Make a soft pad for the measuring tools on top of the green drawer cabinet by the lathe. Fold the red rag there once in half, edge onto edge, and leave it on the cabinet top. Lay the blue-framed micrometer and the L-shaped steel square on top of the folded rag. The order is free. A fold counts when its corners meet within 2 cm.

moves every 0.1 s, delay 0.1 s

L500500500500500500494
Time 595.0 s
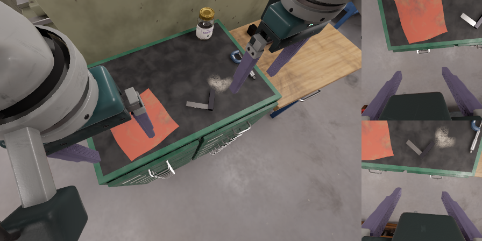C568 R538567302500600500589500545080e586503275 L479563268500600500589500545080e439506229 E474569

R501497501 L499500501500501500500
R503491503 L499499503501503500500
R507480507 L497497506503507500500
R511469511 L495495510504512501500
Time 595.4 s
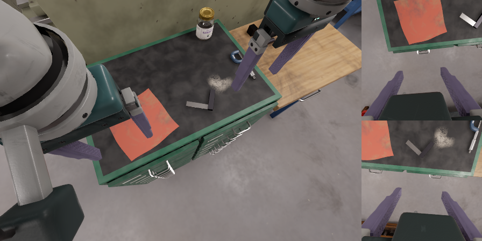C568 R538565303500600500589500545080e586502275 L479563269500600501591500542074e439505229 E474569

R514463514 L493494513505516501500
R515461515 L492494515506518501500
R513467512 L492494516507519500500
R509476509 L492493516507519501500
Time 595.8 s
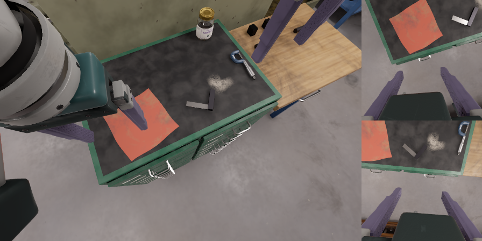C568 R544549309500600500589500545080e592494279 L475560275500600510598498518074e435502230 E474569

R505487505 L492493516506519501500
R502495502 L492493516506519501500
R501499500 L492493516506519500500
L492493515507519500500
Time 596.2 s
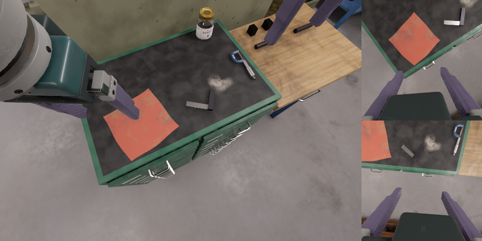C568 R546545310500600500589500545080e592493280 L473558280502599517600499495074e432499231 E474569

L492493516507519499500
R500500500 L492493516506519498500
L492493517506519497500
L492493516506519497500
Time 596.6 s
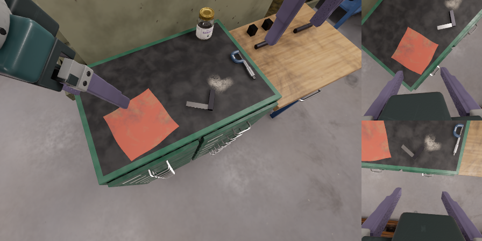C568 R546545310500600500589500545080e592492280 L469555286509597524595499469074e428496230 E474569

L492493516506519497500
L492493516506519497500
L492493516506519497500
L492493515505519496500
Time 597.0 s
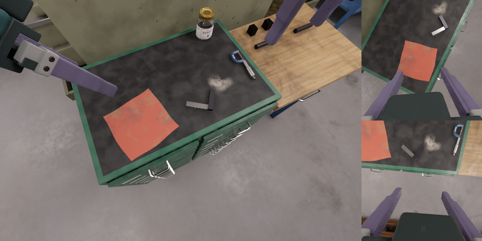C568 R546545310500600500589500545080e592492280 L466552293520594528583498445074e425492230 E474569

L493493515505518497500
L493493514505516497500
L495495511504513498500
L496497508503510498500
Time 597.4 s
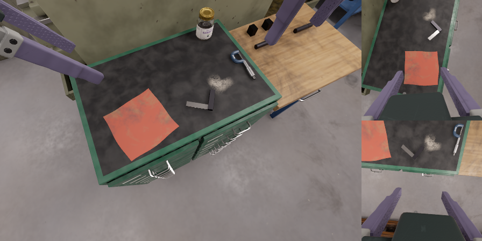C568 R546545310500600500589500545080e592492280 L463550299532591527566499425074e424489231 E474569

L498499504502506499500
hold
L500500500
hold
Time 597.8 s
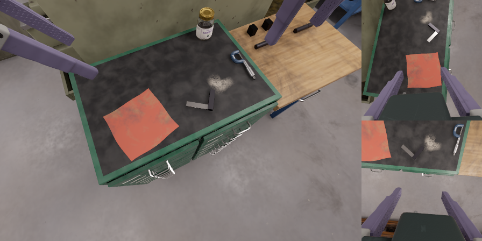C568 R546545310500600500589500545080e592492280 L462549300534590527562500422074e424489232 E474569

hold
E500497
E498479
E496450
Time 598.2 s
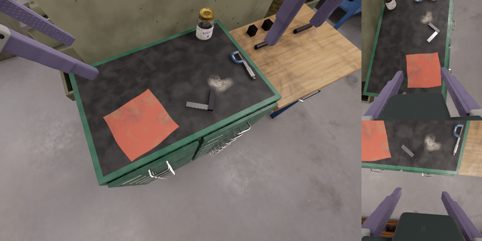C568 R546545310500600500589500545080e592493280 L462549300534590527562500422074e424489232 E474568

E494422
E493411
E494423
E496452
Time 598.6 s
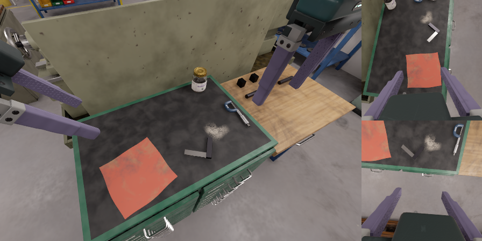C554 R542549298500600500589500545080e589496269 L459553288534590527562500422074e420493220 E472548

hold
hold
hold
hold
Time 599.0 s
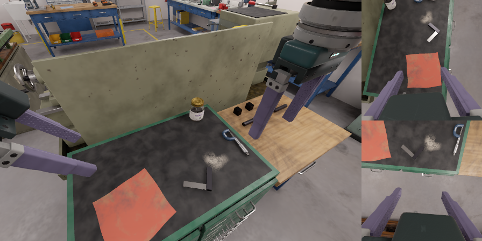C543 R541553300500600500588500547080e588500272 L458557289533590528564500423074e421497219 E472544

hold
hold
hold
R500503500e500503500 L500503500e499500500
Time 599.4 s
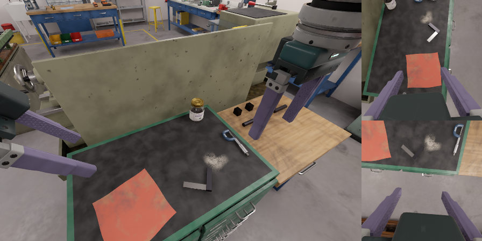C543 R541553300500600500588500547080e588500272 L458557289533590528564500423074e421497219 E472544

R500508500e500508500 L500507500e499505500
R500513500e500513500 L500512500e499511500
R500517500e500518501 L500517500e499517500
R500521500e500522501 L500521500e500522500
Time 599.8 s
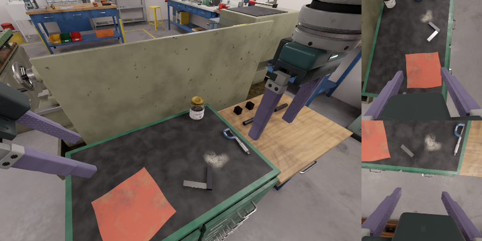C544 R541553299500600500588500547080e588499271 L458556288533590528564500423074e421495218 E472544

R500525500e500525500 L500526500e500525500
R500529500e500525499 L500529500e501526500
R500530500e500526499 L500530500e502526500
R500527500e500525499 L500526500e501525500
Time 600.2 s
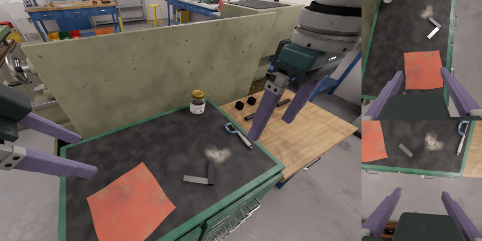C544 R539555297500600500588500547080e586500268 L456559284533590528564500424074e419496215 E472544

R500523500e500524500 L500523500e500524500
R500522500e500523500 L500523500e500524500
R500523500e500523500 L499523500e500523500
R500524500e500523500 L500524500e500523500
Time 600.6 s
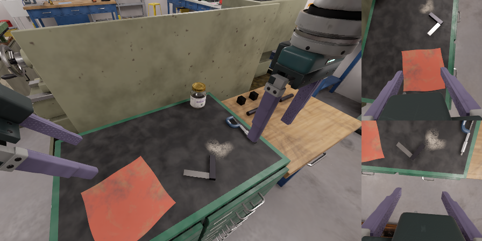C544 R541556300500600500588500547080e588502271 L458559287533590528565500424074e422498218 E472544

R500523500e500523500 L500523500e500523500
R500523500e500523500 L500523500e500523500
R500522500e500522500 L500521500e500522500
R500522500e500523500 L500522500e500522500
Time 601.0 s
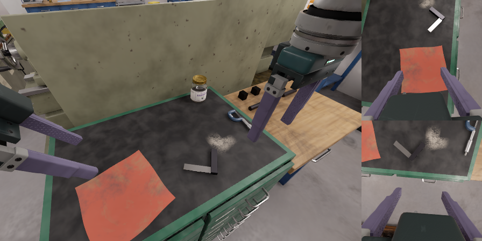C543 R541557302500600500588500547080e588502273 L458561290533590528565500424074e421498220 E472544

R500522500e500522500 L500522500e500523500
R500523500e500523500 L500524500e500523500
R500524500e500523500 L500524500e500524500
R500523500e500523500 L500523500e500523500
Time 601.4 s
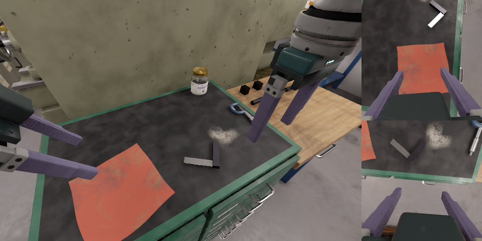C544 R537556297500600500588500547080e584500269 L454559285533590528565500424074e418497215 E472544

R500523500e500523500 L500522500e500523500
R500521500e500523500 L500522500e499522500
R500522500e500523500 L500522500e499523500
R500523500e500523500 L500523500e500523500
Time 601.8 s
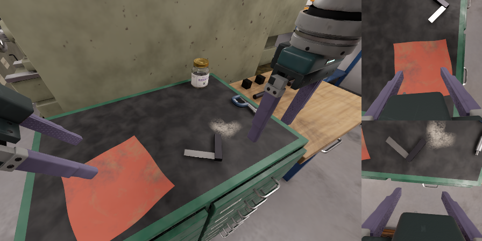C544 R541555300500600500588500547080e588500271 L458559288533590528564500423074e421496219 E472544

R500523500e500523500 L500523500e500523499
R500523500e500523500 L500523500e500523500
R500521500e500522500 L500522500e500522500
R500519500e500521501 L500519500e499520500
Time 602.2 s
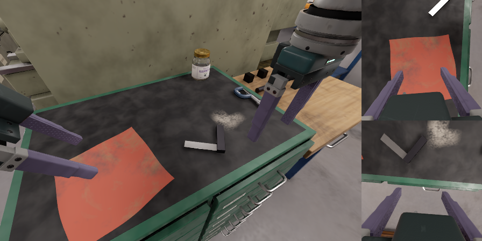C544 R538551300500600500588500548080e586496271 L455555288533590528565500424074e419492218 E472544

R500515500e500519501 L500514500e498518500
R500509500e500513501 L500509500e499512500
R500504500
hold
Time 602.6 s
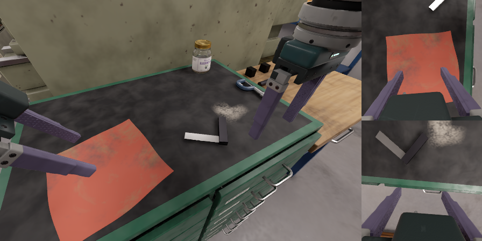C544 R542554299500600500589500546080e589501270 L459558288534590528564500423074e421497219 E472544

L500501500
hold
hold
hold
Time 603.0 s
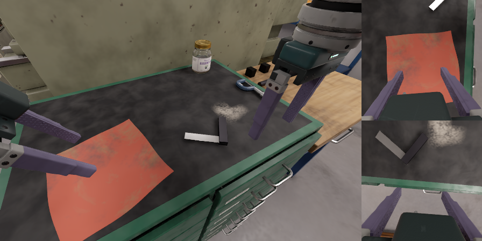C544 R542554299500600500589500546080e589501270 L459558288534590528564500423074e421497219 E472544

L501504501
L503508503
L505515505
L507520507
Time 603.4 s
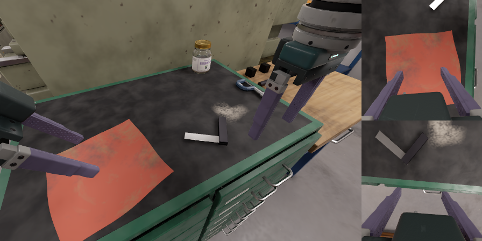C544 R542554299500600500589500546080e589501270 L460561289534590528564500423074e423498220 E472544

L508523508
L508522509
L506518507
L504512504
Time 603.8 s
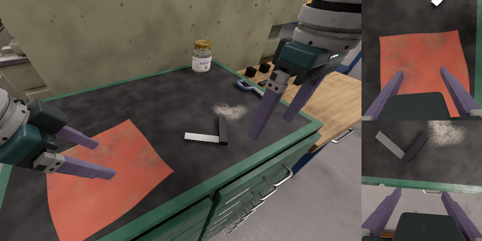C544 R542554299500600500589500546080e589501270 L463569292534590527563500423074e428502224 E472544

L502506502
hold
hold
hold
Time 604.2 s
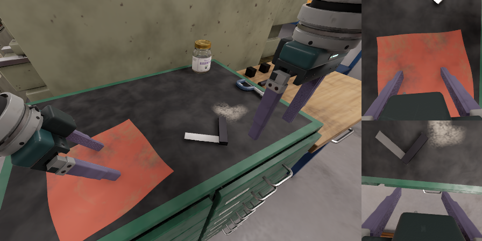C544 R542554299500600500589500546080e589501270 L464571293534590528563500423074e429502224 E472544

L500501500
L500504500
L500506500
L500506500
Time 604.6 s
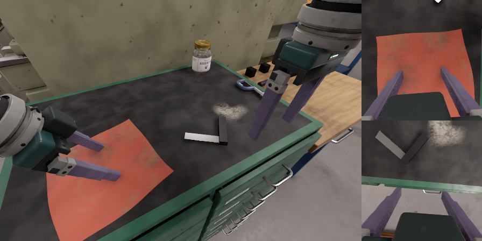C544 R542554299500600500589500546080e589501270 L463572293534590528563500423074e430503224 E472544

L500506500
L500506500
L500500500
hold
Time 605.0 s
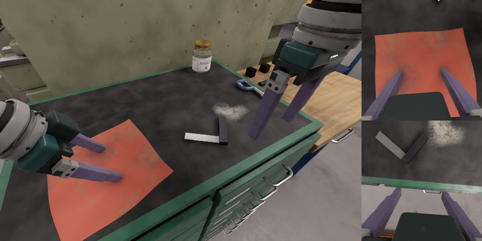C544 R542554299500600500589500546080e589501270 L464573293534590528563500423074e431503224 E472544

hold
hold
hold
hold
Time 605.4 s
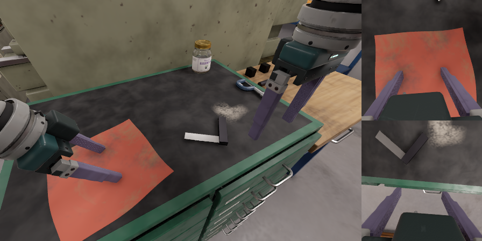C544 R542554299500600500589500546080e589501270 L464573293534590528564500423074e431503224 E472544

hold
L500501500
L500502500
L500504500
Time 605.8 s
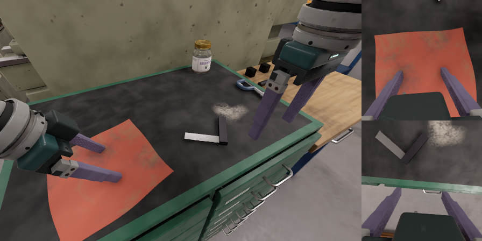C544 R542554299500600500589500546080e589501270 L464573293534590528564500423074e431503224 E472544

hold
L500504499
hold
hold
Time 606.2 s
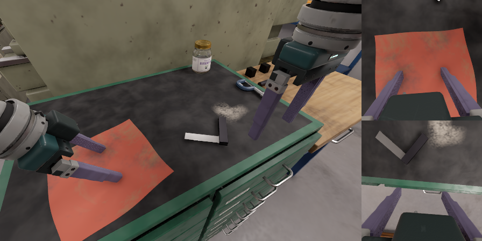C544 R542554299500600500589500546080e589501270 L464573293534590528563500423074e431503224 E472544

L500504499500500500490
L500504499500500500490
L500504499500500501490
L500504498499500501490
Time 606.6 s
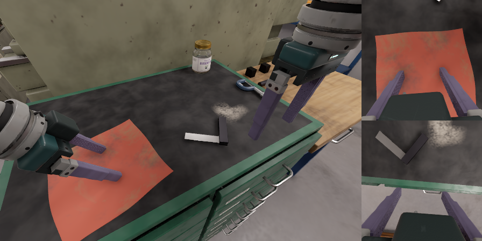C544 R542554299500600500589500546080e589501270 L464573293534590528563500423066e431504224 E472544

L500503498499500501490
L500503498500500500490
L500504498500500500490
hold
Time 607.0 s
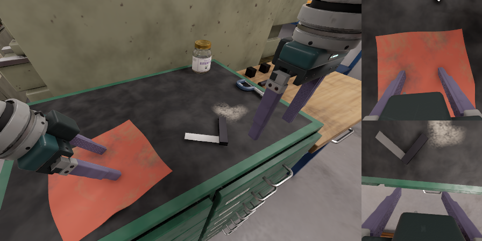C544 R542554299500600500589500546080e589501270 L464573293535590528563500423057e431504224 E472544

L499504499499500501490
L499504498499500501490
L499503498500500501490
L499503498500500501490
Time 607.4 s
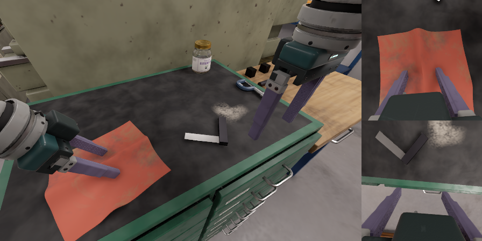C544 R542554299500600500589500546080e589501270 L464573293534590528563500423054e431504224 E472544

L500504499
L500504499499500500490
L500504499500500500490
L499503499500500501490
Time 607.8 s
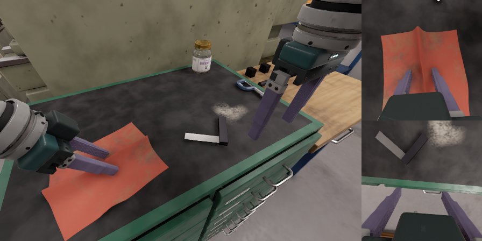C544 R542554299500600500589500546080e589501270 L464573293534590528563500422035e431504224 E472544

L500503498500500501490
hold
L500504499
hold
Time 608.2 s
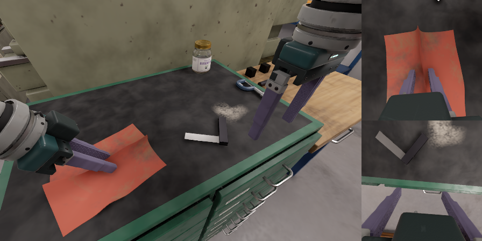C544 R542554299500600500589500546080e589501270 L464573293534590528563501422025e431504224 E472544

hold
hold
L500501499500500500490
L500501499499500500490
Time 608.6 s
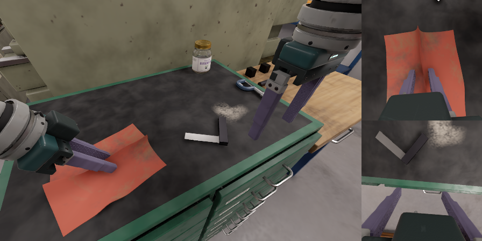C544 R542554299500600500589500546080e589501270 L464573293534590528563500422025e431504224 E472544

L500501499499500500490
L500501499500500501490
L500501499500500501493
L500501500500500500493
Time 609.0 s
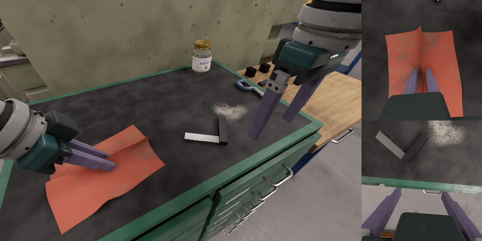C544 R542554299500600500589500546080e589501270 L464573293534590528563500422015e431503224 E472544

L500501500500500500493
hold
L500501500500500500495
hold
